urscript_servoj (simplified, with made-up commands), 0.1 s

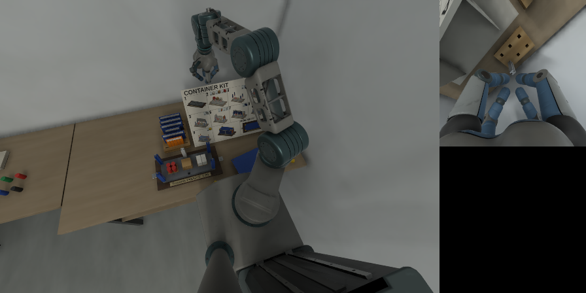R joints 42 -58 39 68 6 62 11, 692 8 219, 18 0 -98, 98 -3 18, 24, tips 0 -22 157, 22 0 157, 0 21 158, -21 0 157. Torso joints 584. Base. Head -17 62. Camera 2 144 787, 45 -14 -88, -29 -96 0
servoj([0.7340, -1.0059, 0.6793, 1.1928, 0.1125, 1.0892, 0.1933])
rq_move(217)
set_thumb([0.000, -0.022, 0.157])
set_index([0.022, 0.000, 0.157])
set_middle([0.000, 0.021, 0.158])
set_ring([-0.021, 0.000, 0.157])
set_torso([0.584])
set_base([0.000, 0.000, 0.0000])
set_head([-0.2954, 1.0807])

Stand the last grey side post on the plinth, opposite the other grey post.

servoj([0.7499, -0.9983, 0.7518, 1.2157, 0.0974, 0.9683, 0.1877])
set_thumb([0.000, -0.022, 0.158])
set_index([0.021, 0.000, 0.158])
set_middle([0.000, 0.022, 0.158])
set_base([0.000, 0.000, -0.0002])
